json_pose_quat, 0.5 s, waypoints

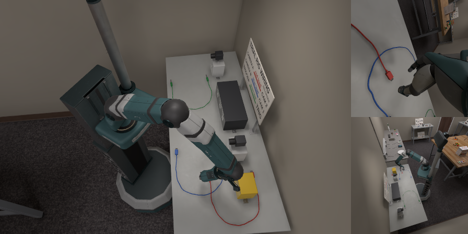R 514 49 952, -14 45 -88, -72 -66 -22, 33, tips 15 13 125, 16 80 125, 6 43 74. Base. Camera 615 -296 2024, -34 43 -84, 84 54 -6
{"arm": {"position": [0.514, 0.049, 0.952], "rotation": [0.186, -0.897, 0.370, 0.152], "gripper": 0.033, "thumb": [0.015, 0.013, 0.125], "index": [0.016, 0.080, 0.125], "middle": [0.006, 0.043, 0.074]}, "base": [0.000, 0.000, 0.000]}

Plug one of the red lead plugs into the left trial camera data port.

{"arm": {"position": [0.523, 0.052, 0.920], "rotation": [0.089, -0.854, 0.490, 0.151], "gripper": 0.034, "middle": [0.006, 0.043, 0.075]}}
